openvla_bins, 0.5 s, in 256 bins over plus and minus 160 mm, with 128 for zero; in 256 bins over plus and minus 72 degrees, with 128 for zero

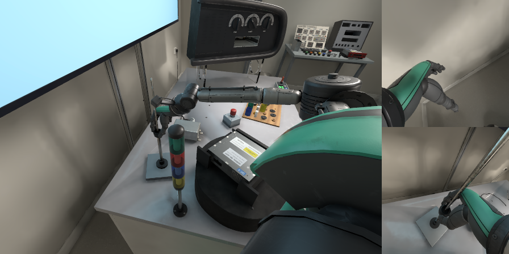R -126 19 656, -27 85 45, -58 -52 62, 29, tips 15 28 124, 24 70 126, 7 74 126, -10 42 56, -22 42 51. L -509 318 325, -2 78 63, 97 16 -17, 96, tips 15 12 123, 21 -106 124, 4 -106 125, -13 -107 122, -28 -104 102. Base. Head -42 38. Camera 1412, 3 -77 -64

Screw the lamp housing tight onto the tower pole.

125 128 127 126 196 184 37 129 127 129 128 128 128 127 127 128 128 128 128 128 128 128 128 128 128 128 128 128 255 128 128 128 128 128 128 128 128 128 128 128 128 128 128 128 128 128 128 128 128
